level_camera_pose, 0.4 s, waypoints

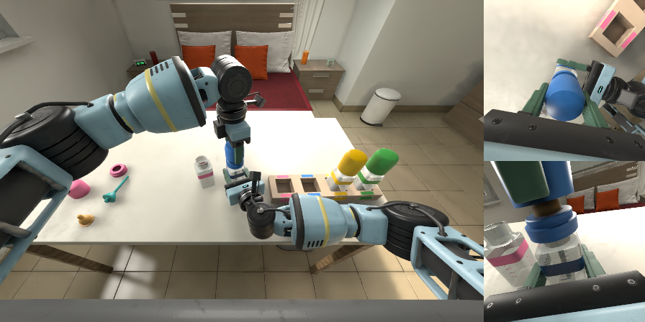R -27 455 361, -37 17 91, 93 0 37, 51. L -23 354 346, 0 100 0, 41 0 -91, 55. Base. Head 0 49. Camera 508, 0 75 66, 100 0 0
R493614340463517591593500537051 L494588336500600500541500409055 B500500500 E500500

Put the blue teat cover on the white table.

R493614340463517591593500537040 L492577338500600500522500403044 E502500
